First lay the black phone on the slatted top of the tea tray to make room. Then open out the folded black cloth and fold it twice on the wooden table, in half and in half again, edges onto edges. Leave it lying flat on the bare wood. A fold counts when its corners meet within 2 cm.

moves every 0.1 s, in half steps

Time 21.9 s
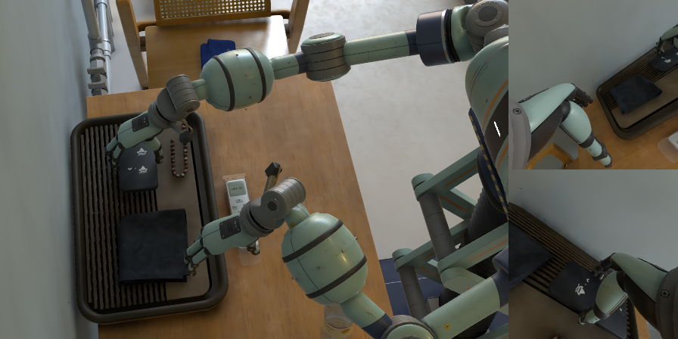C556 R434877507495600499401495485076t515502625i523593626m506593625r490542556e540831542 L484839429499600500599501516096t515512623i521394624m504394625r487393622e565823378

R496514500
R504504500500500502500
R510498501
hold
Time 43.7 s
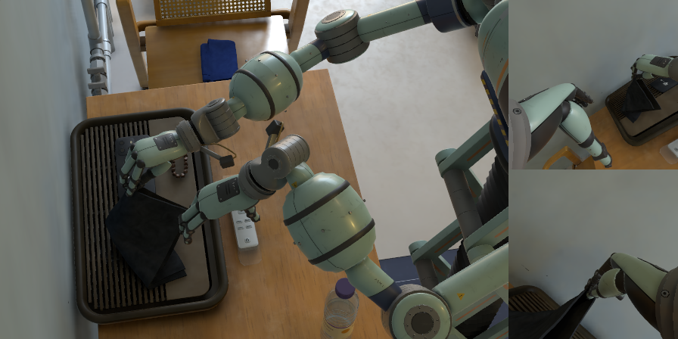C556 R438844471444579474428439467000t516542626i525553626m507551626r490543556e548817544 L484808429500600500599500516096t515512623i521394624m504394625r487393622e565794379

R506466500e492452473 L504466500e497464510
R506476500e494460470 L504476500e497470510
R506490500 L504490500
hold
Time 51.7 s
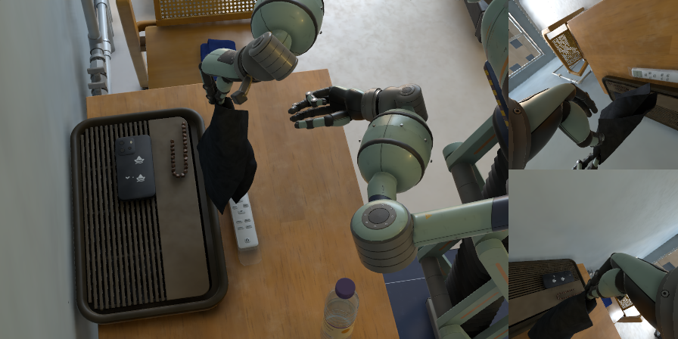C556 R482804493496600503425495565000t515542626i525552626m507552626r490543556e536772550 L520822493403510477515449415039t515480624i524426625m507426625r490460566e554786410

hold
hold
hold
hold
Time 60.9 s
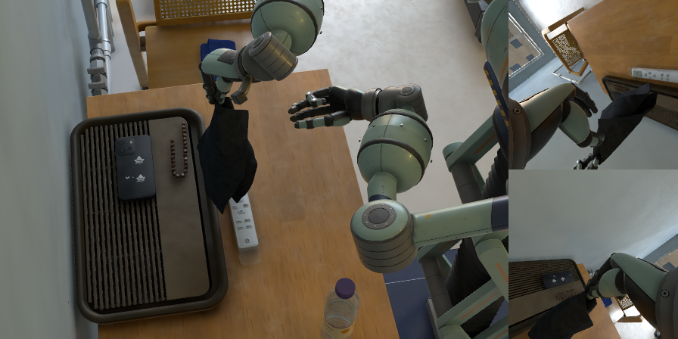C556 R482804493496600503425495565000t515542626i525552626m507552626r490543556e536772550 L520822493403510477515449415039t515480624i524426625m507426625r490460566e554786410

hold
hold
hold
hold
hold
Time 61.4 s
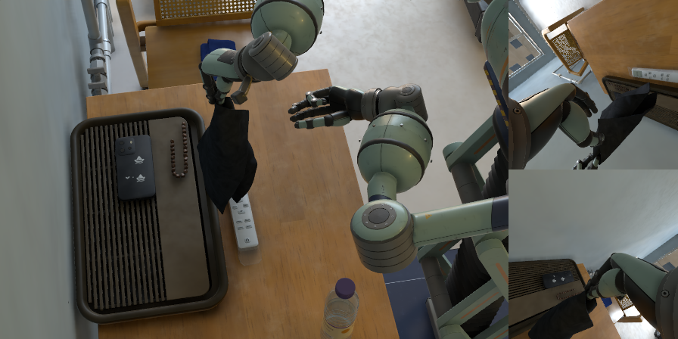C556 R482804493496600503425495565000t515542626i525552626m507552626r490543556e536772550 L520822493403510477515449415039t515480624i524426625m507426625r490460566e554786410

hold
hold
hold
hold
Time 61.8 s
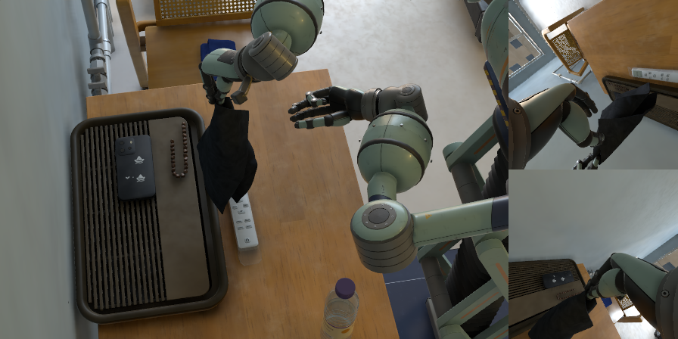C556 R482804493496600503425495565000t515542626i525552626m507552626r490543556e536772550 L520822493403510477515449415039t515480624i524426625m507426625r490460566e554786410

hold
hold
hold
hold
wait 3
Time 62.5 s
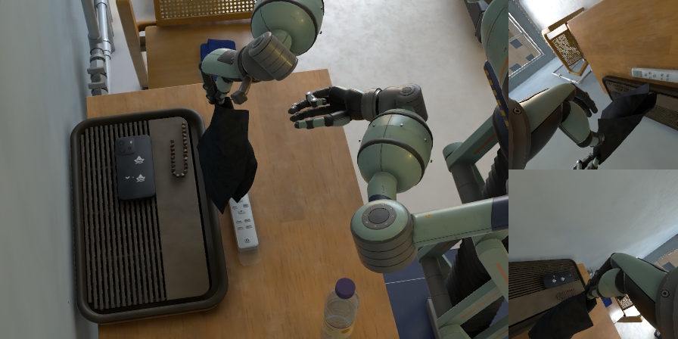C556 R482804493496600503425495565000t515542626i525552626m507552626r490543556e536772550 L520822493403510477515449415039t515480624i524426625m507426625r490460566e554786410

hold
hold
hold
hold
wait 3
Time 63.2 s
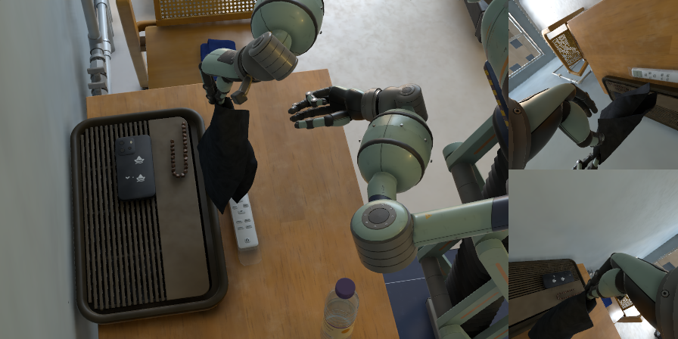C556 R482804493496600503425495565000t515542626i525552626m507552626r490543556e536772550 L520822493403510477515449415039t515480624i524426625m507426625r490460566e554786410

hold
hold
hold
hold
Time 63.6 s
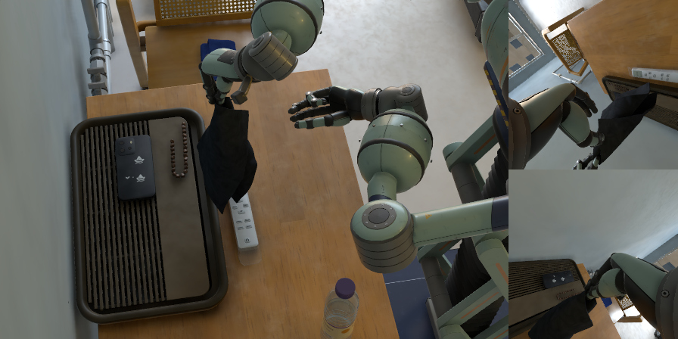C556 R482804493496600503425495565000t515542626i525552626m507552626r490543556e536772550 L520822493403510477515449415039t515480624i524426625m507426625r490460566e554786410

R506498496500502500500 L498500502500494502500
R505500488e494494472 L494504502502488504500
R507500481502504500500e494490468 L490508503502484504500
R506498473500506500500e491486457 L486510501502478506500
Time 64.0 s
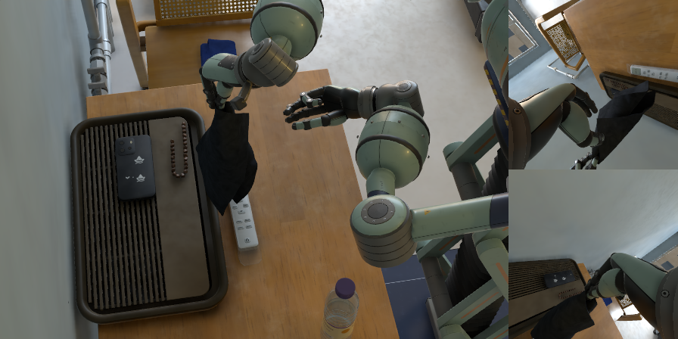C556 R482804489496600504426494567000t515542626i525552626m507552626r490543556e535771548 L518823493406508467525450417039t515480624i524426625m507426625r490460566e555788413

R506500469500508500500e493488454 L484510503505474508500e508534527
R506498468500506500500e493488452 L480510503505474508500e516546527
R506498468500506500500e494486450 L478510504503472508500e522552530
R507502465500508500500e496488446 L478514504503470508500e525556536
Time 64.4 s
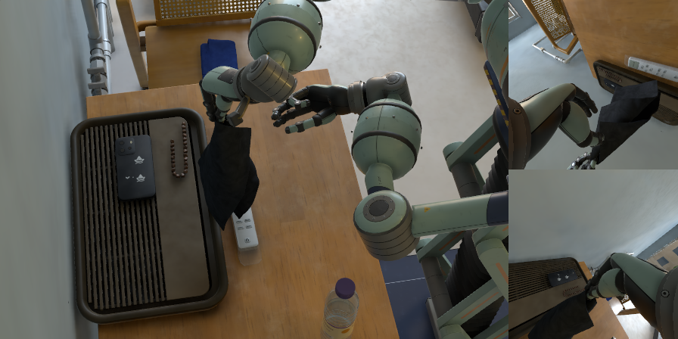C556 R482805482496600504429495571000t515542626i525552626m507552626r490543556e534767540 L513825493415504448545455423039t515480624i524426625m507426625r490460566e558797421

R507502465500508500500e496490446 L478512504505470510500e525550538
R505500466500508500500e498492446 L478512502505470510500e525544540
R506498469500506500500e500494450 L480510501503474508500e527538538
R506500473500504500500e501496454 L484510501502478506500e525534534
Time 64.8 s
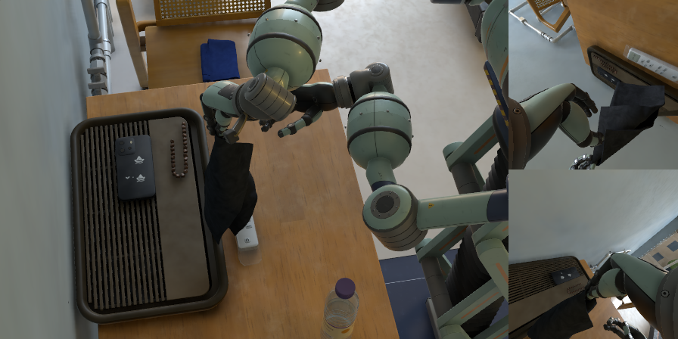C556 R483805474497600504433495574000t515542626i525552626m507552626r490543556e534765531 L508828492428501431563460434039t515480624i524426625m507426625r490460566e564807431

R507500479500504500500e501494460 L488506501502482506500e520524529
R505500484500504500500e502496466 L492504501502488504500e514516523
Re502496478 L498500502500494502500
hold
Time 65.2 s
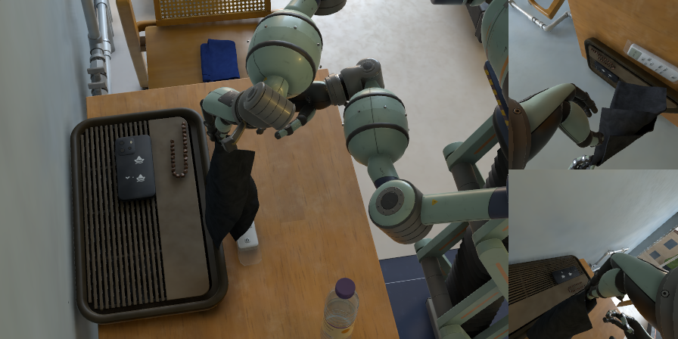C556 R483805472497600505435494576000t515542626i525552626m507552626r490543556e534763527 L506829492434501425570462439039t515480624i524426625m507426625r490460566e567811436

hold
hold
R506498500 L502498500
hold
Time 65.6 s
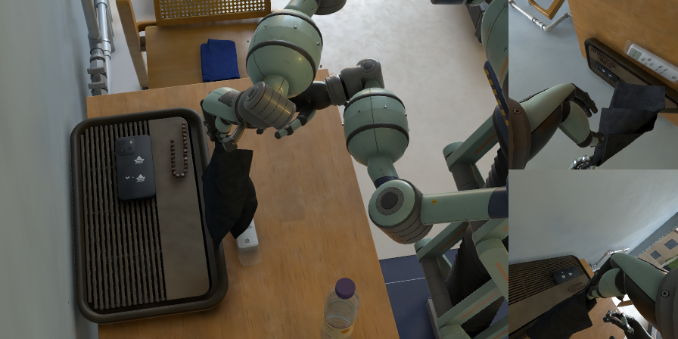C556 R483805472497600504435495576000t515542626i525552626m507552626r490543556e534763527 L506829492434500425569462439039t515480624i524426625m507426625r490460566e567811436

hold
hold
hold
hold
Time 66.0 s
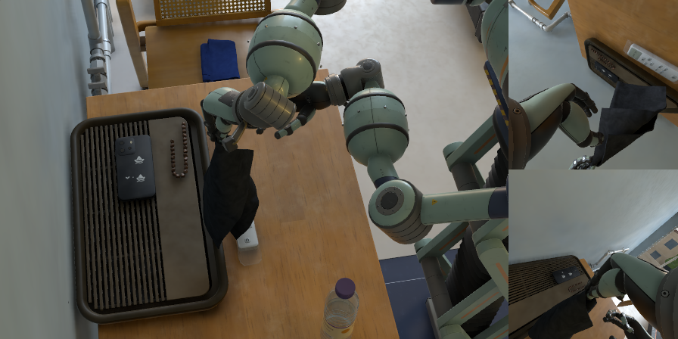C556 R483805472497600504435495576000t515542626i525552626m507552626r490543556e534763527 L506829492434500425569462439039t515480624i524426625m507426625r490460566e567811436

hold
R504498500
hold
hold
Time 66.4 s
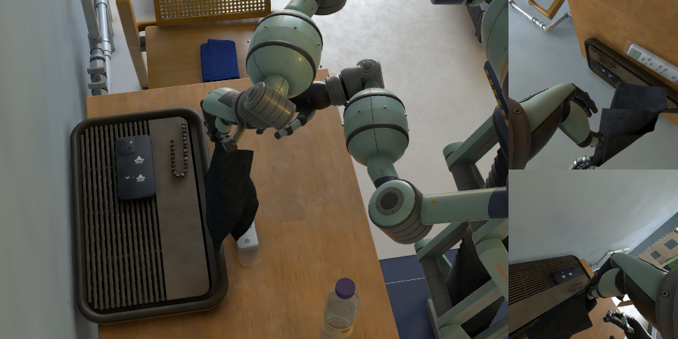C556 R483805472497600504435495576000t515542626i525552626m507552626r490543556e534763527 L506829492434500425569462439039t515480624i524426625m507426625r490460566e567811436

hold
hold
hold
hold
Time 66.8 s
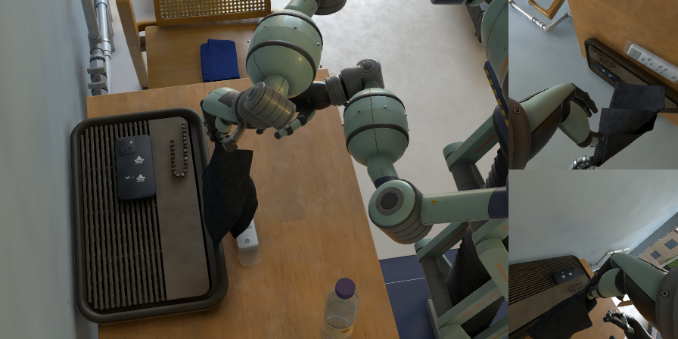C556 R483805472497600504435495576000t515542626i525552626m507552626r490543556e534763527 L506829492434500425569462439039t515480624i524426625m507426625r490460566e567811436

hold
hold
hold
hold
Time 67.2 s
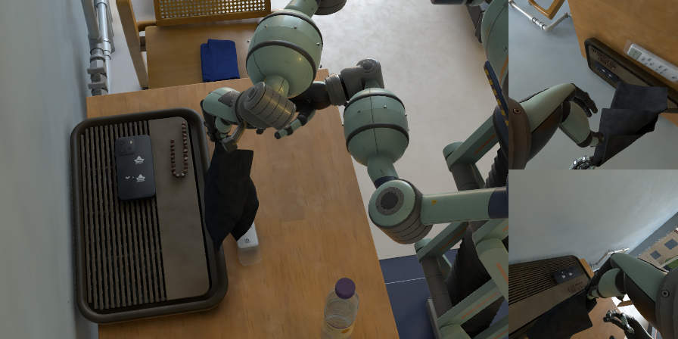C556 R483805472497600504435495576000t515542626i525552626m507552626r490543556e534763527 L506829492434500425569462439039t515480624i524426625m507426625r490460566e567811436

hold
hold
hold
hold
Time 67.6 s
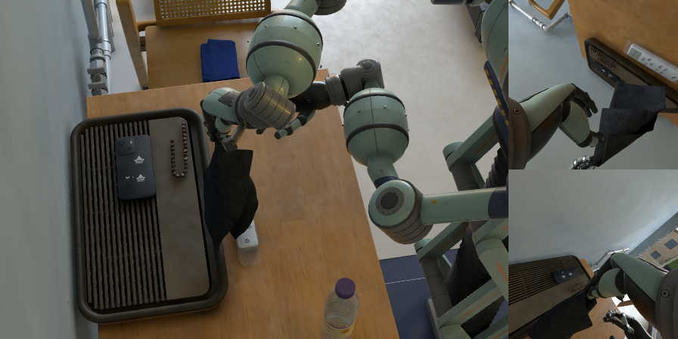C556 R483805472497600504435495576000t515542626i525552626m507552626r490543556e534763527 L506829492434500425569462439039t515480624i524426625m507426625r490460566e567811436

hold
hold
hold
hold
hold
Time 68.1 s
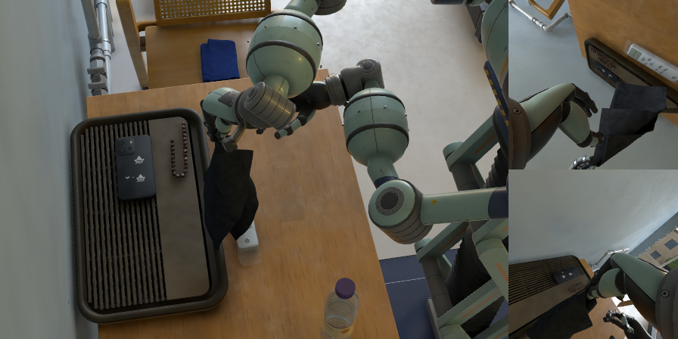C556 R483805472497600504435495576000t515542626i525552626m507552626r490543556e534763527 L506829492434501425569462439039t515480624i524426625m507426625r490460566e567811436

hold
hold
hold
hold
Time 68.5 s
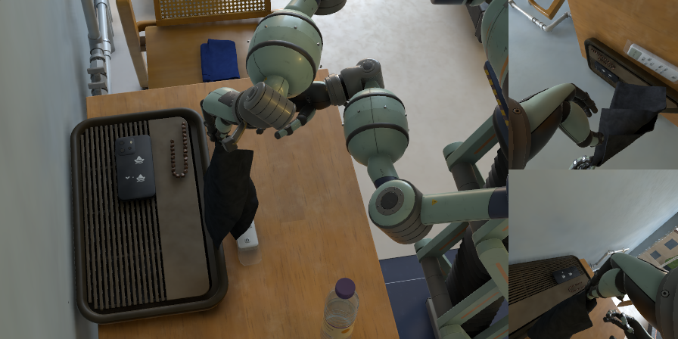C556 R483805472497600504435495576000t515542626i525552626m507552626r490543556e534763527 L506829492434501425569462439039t515480624i524426625m507426625r490460566e567811436

hold
hold
hold
hold
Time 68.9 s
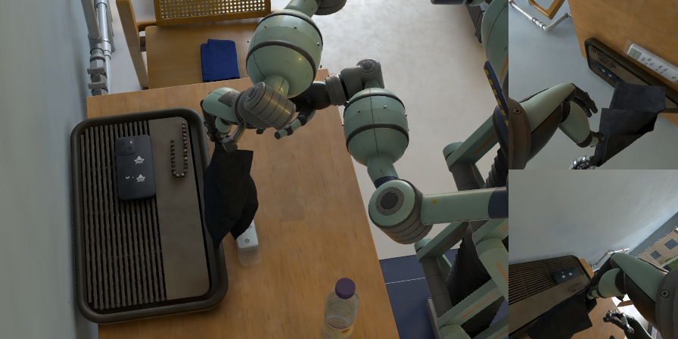C556 R483805472497600504435495576000t515542626i525552626m507552626r490543556e534763527 L506829492434501425569462439039t515480624i524426625m507426625r490460566e567811436

hold
hold
hold
hold
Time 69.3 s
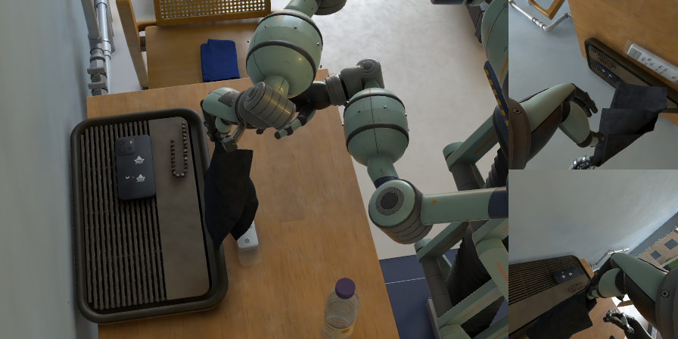C556 R483805472497600504435495576000t515542626i525552626m507552626r490543556e534763527 L506829492434500425569462439039t515480624i524426625m507426625r490460566e567811436

hold
hold
hold
hold
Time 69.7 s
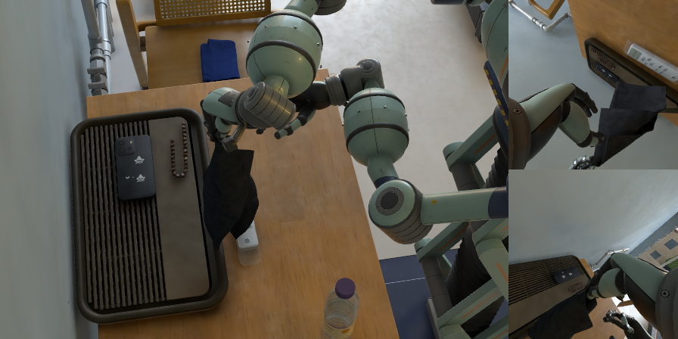C556 R483805472497600504435495576000t515542626i525552626m507552626r490543556e534763527 L506829492434500425569462439039t515480624i524426625m507426625r490460566e567811436

hold
hold
hold
hold
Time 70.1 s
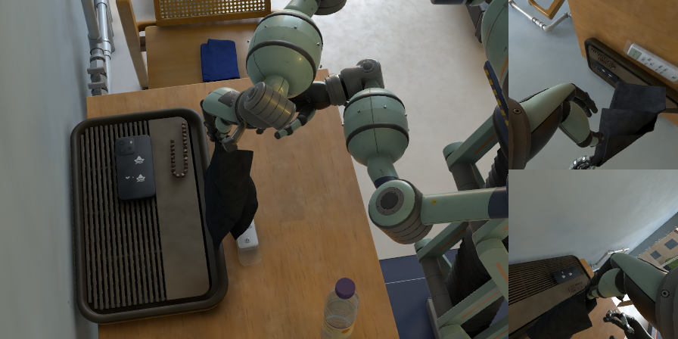C556 R483805472497600504435495576000t515542626i525552626m507552626r490543556e534763527 L506829492434500425569462439039t515480624i524426625m507426625r490460566e567811436

hold
hold
hold
hold
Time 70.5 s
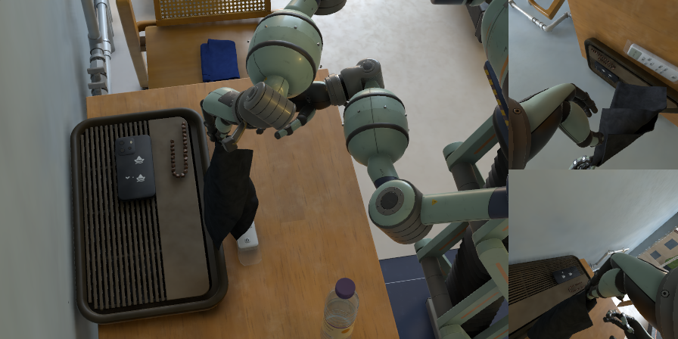C556 R483805472497600504435495576000t515542626i525552626m507552626r490543556e534763527 L506829492434500425569462439039t515480624i524426625m507426625r490460566e567811436

hold
hold
hold
hold
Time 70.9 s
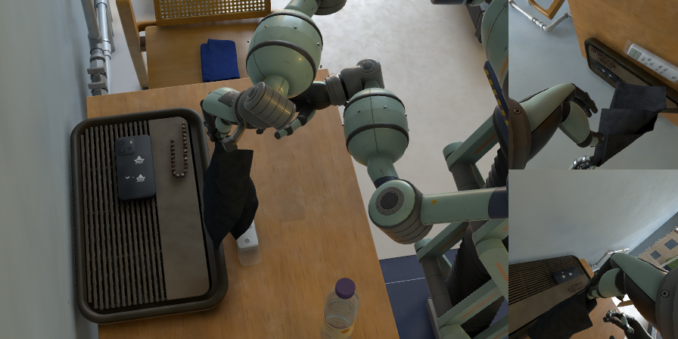C556 R483805472497600504435495576000t515542626i525552626m507552626r490543556e534763527 L506829492434500425569462439039t515480624i524426625m507426625r490460566e567811436

hold
hold
hold
hold
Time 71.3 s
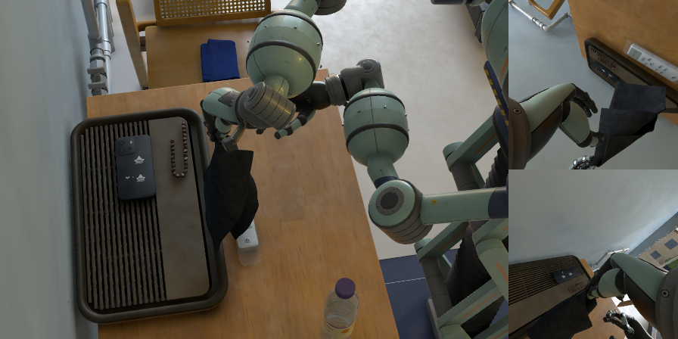C556 R483805472497600504435495576000t515542626i525552626m507552626r490543556e534763527 L506829492434501425569462439039t515480624i524426625m507426625r490460566e567811436

hold
hold
hold
hold
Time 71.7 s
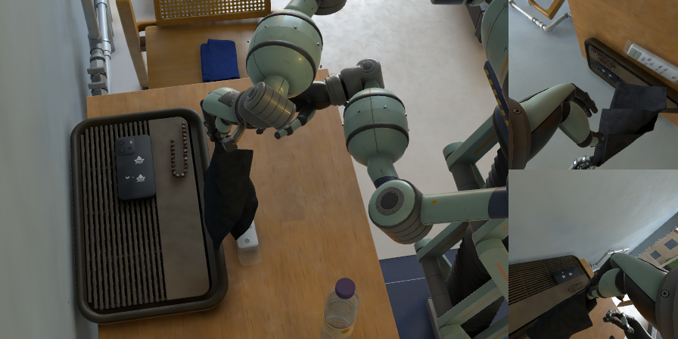C556 R483805472497600504435495576000t515542626i525552626m507552626r490543556e534763527 L506829492434501425569462439039t515480624i524426625m507426625r490460566e567811436

hold
hold
hold
hold
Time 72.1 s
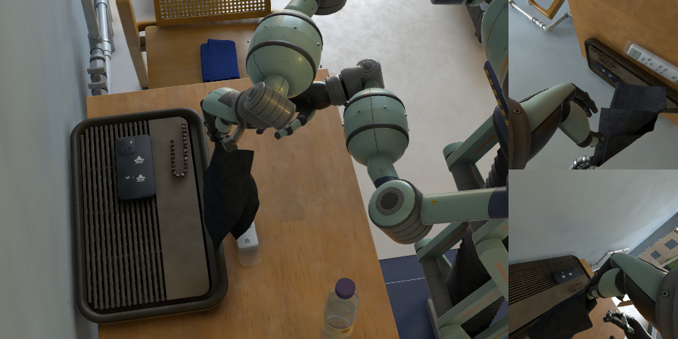C556 R483805472497600504435495576000t515542626i525552626m507552626r490543556e534763527 L506829492434501425569462439039t515480624i524426625m507426625r490460566e567811436

hold
hold
hold
hold
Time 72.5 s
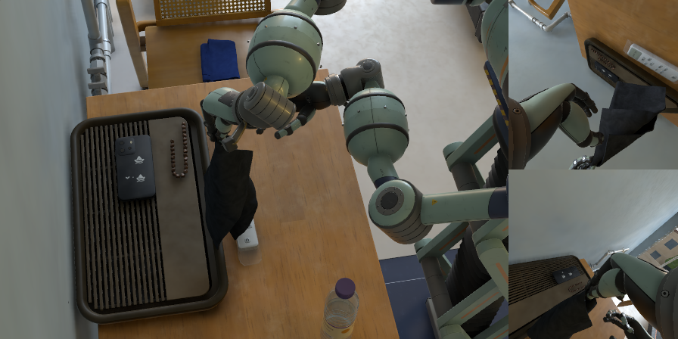C556 R483805472497600504435495576000t515542626i525552626m507552626r490543556e534763527 L506829492434500425569462439039t515480624i524426625m507426625r490460566e567811436

hold
hold
hold
hold
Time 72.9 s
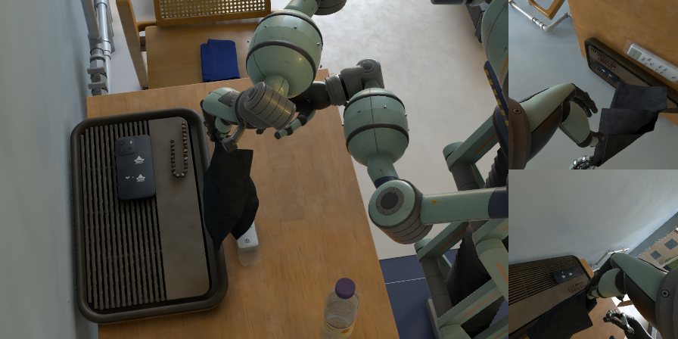C556 R483805472497600504435495576000t515542626i525552626m507552626r490543556e534763527 L506829492434500425569462439039t515480624i524426625m507426625r490460566e567811436

L502498500
L497498492
L491498483500500502500e503510484
L484496475e506518477
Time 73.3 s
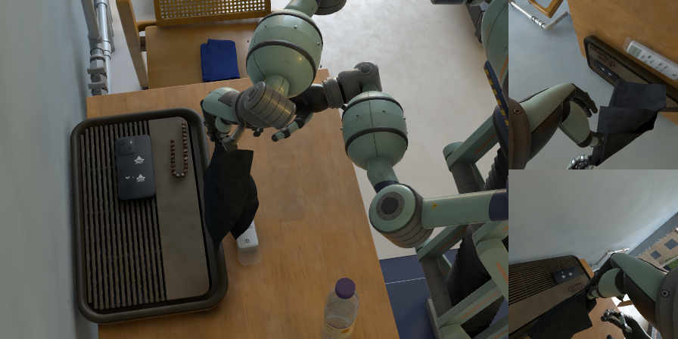C556 R483805472497600504435495576000t515542626i525552626m507552626r490543556e534763527 L504829490434500425570463439039t515480624i524426625m507426625r490460566e567812434

L482498469
L482498467
L482494467
L484494467
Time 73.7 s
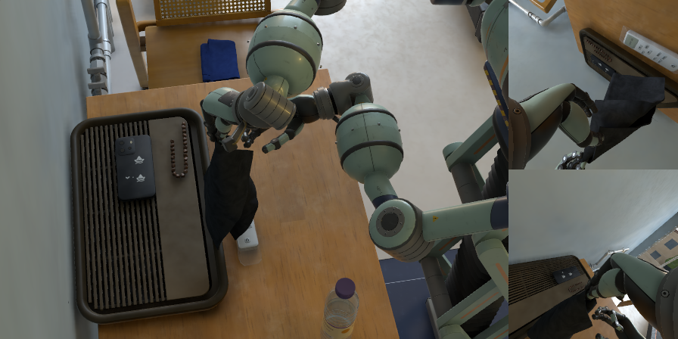C556 R483805472497600504435495576000t515542626i525552626m507552626r490543556e534763527 L500829483434500425570463438039t515480624i524426625m507426625r490460566e567813428

L488494469
L492494469
L494494468
L494494470
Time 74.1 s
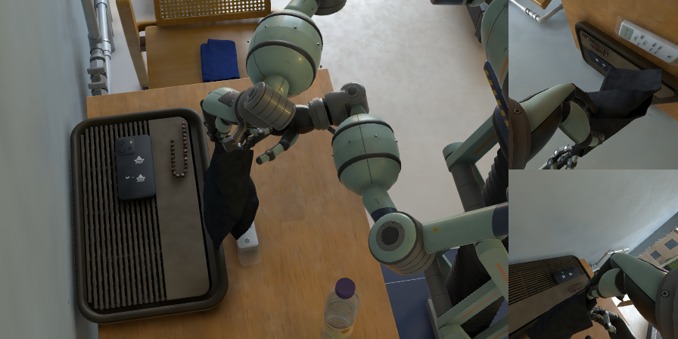C556 R483805472497600504435495576000t515542626i525552626m507552626r490543556e534763527 L497828476434500425570463438039t515480624i524426625m507426625r490460566e566813421

L492494473
L494494476
L497494482
L499496490
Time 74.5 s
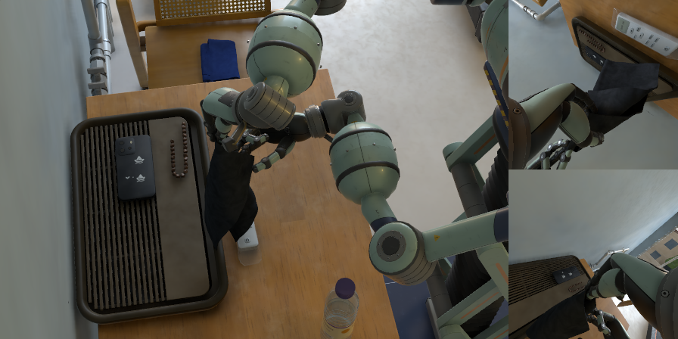C556 R483805471497600504435495576000t515542626i525552626m507552626r490543556e534763527 L495827471434500425570463439039t515480624i524426625m507426625r490460566e566813416

hold
hold
hold
hold
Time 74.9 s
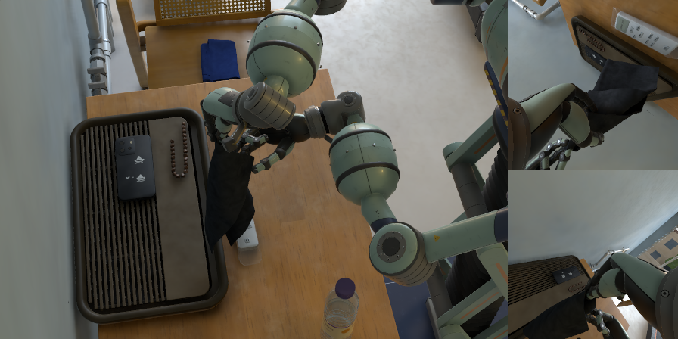C556 R483805472497600504435495576000t515542626i525552626m507552626r490543556e534763527 L495827471434500425570463439039t515480624i524426625m507426625r490460566e566813416

hold
hold
Lt500498500m500502500
Lt500494500i500504500m500505500
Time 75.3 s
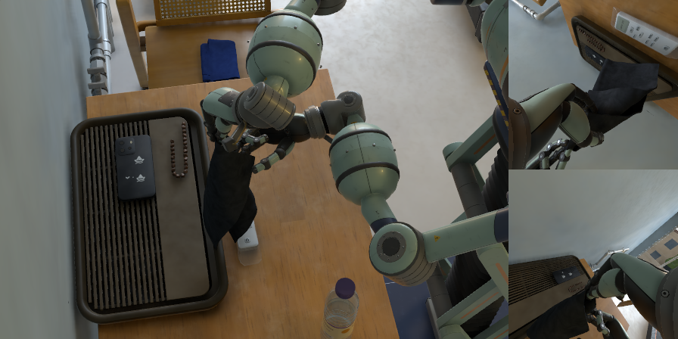C556 R483805472497600504435495576000t515542626i525552626m507552626r490543556e534763527 L495827471434500425570463439038t515479624i524426625m507427625r490460566e566813416

hold
Lt500495500m500505500
Lt500496500i500504500m500505500
Lt500496500m500505500
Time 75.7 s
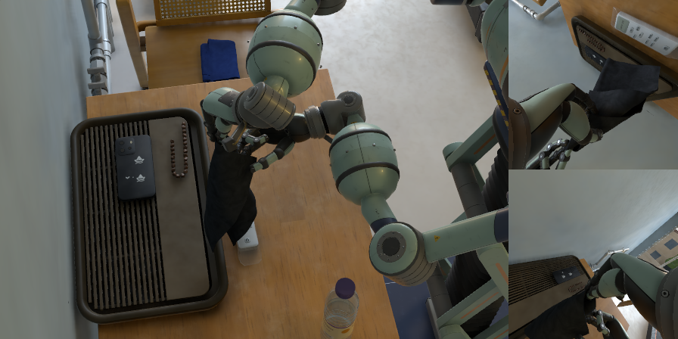C556 R483805472497600504435495576000t515542626i525552626m507552626r490543556e534763527 L495827471434500425570463439026t515473624i524431625m506433625r490460566e566813416

Lt500496500i500503500m500505500
Lt500496500i500503500m500505500
Lt500496500i500503500m500505500
Lt500496500i500503500m500505500
